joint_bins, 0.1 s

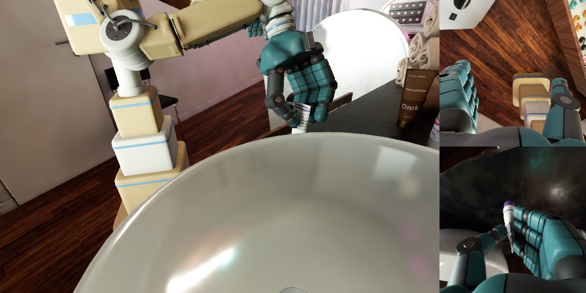R joints 22 45 83 -158 95 156, 541 -600 894, 15 -38 -91, 93 36 0, 9, tips 0 -23 179, 43 12 183, 14 12 183, -14 12 183, -43 12 183. L joints 55 16 64 18 -117 100, 654 241 980, 0 0 -100, 0 -100 0, 156, tips 0 97 180, 43 -93 183, 14 -93 183, -14 -93 183, -43 -93 183. Torso joints 555. Camera 338 -1090 1125, 2 86 -50, 99 -9 -11

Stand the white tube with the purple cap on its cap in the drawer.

128 128 128 127 129 128 0 128 128 128 128 128 128 128 128 128 128 128 128 128 128 128 128 128 128 128 128 128 255 128 128 128 128 128 128 128 128 128 128 128 128 128 128 128 128
